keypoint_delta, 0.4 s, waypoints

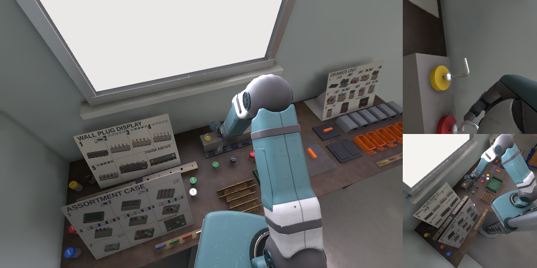R 103 788 573, 36 86 36, -70 0 71, 14, tips 15 26 124, 15 68 125, 6 43 74. Base. Camera 910, 0 82 58, 100 0 0

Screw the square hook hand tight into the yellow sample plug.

R501453500499499501499499501t500500500i500500500m499501500 B500500500
